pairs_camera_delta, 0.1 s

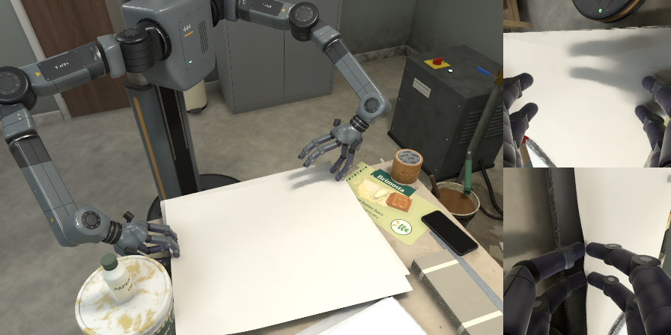R -233 244 1111, 71 37 59, 64 -69 -34, 0, tips 22 -10 175, 22 8 174, -22 9 174, -22 -9 174. L 240 -3 1301, -57 72 39, 77 30 56, 140, tips 22 80 176, 22 -80 176, -22 -80 176, -22 79 176. Camera 967, -5 -75 -66

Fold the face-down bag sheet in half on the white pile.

R: position x=+6 y=-8 z=-5 rotation rx=+0.5 ry=+0.1 rz=-0.2 thumb thumb_x=+0 thumb_y=+10 thumb_z=-4 index index_x=+0 index_y=-14 index_z=-6 middle middle_x=+0 middle_y=-14 middle_z=-6 ring ring_x=+0 ring_y=+14 ring_z=-6 | L: position x=-1 y=+1 z=+3 rotation rx=+0.1 ry=-0.4 rz=+0.6 grip=+1 thumb thumb_x=+0 thumb_y=+1 thumb_z=+0 index index_x=+0 index_y=+0 index_z=+0 middle middle_x=+0 middle_y=+0 middle_z=+0 ring ring_x=+0 ring_y=+4 ring_z=-1
